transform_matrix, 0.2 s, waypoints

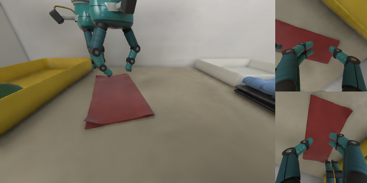R 441 51 88, 0 1 -100, -57 82 1, 42, tips 0 -30 146, 12 29 147, -12 29 147. L 530 144 86, 0 0 -100, 85 53 0, 42, tips 0 30 145, 12 -29 146, -12 -29 147. Base. Head 0 29. Camera 186 0 155, 88 0 -48, 0 -100 0
right matrix: -0.824 -0.566 -0.001 0.441 -0.566 0.824 0.005 0.051 -0.002 0.005 -1.000 0.088; gripper: 0.042; thumb: 0.000 -0.030 0.146; index: 0.012 0.029 0.147; middle: -0.012 0.029 0.147
left matrix: -0.529 0.849 -0.003 0.530 0.849 0.529 -0.001 0.144 0.000 -0.003 -1.000 0.086; gripper: 0.042; thumb: 0.000 0.030 0.145; index: 0.012 -0.029 0.146; middle: -0.012 -0.029 0.147
base: 0.000 0.000 0.000
head: 0.002 0.500

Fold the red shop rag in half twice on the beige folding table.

right matrix: -0.616 -0.788 -0.005 0.454 -0.788 0.616 0.005 0.045 -0.001 0.007 -1.000 0.086; index: 0.012 0.029 0.146
left matrix: -0.471 0.882 -0.003 0.517 0.882 0.471 0.000 0.140 0.001 -0.002 -1.000 0.085; thumb: 0.000 0.030 0.146; index: 0.012 -0.028 0.147; middle: -0.012 -0.029 0.146
head: 0.002 0.517
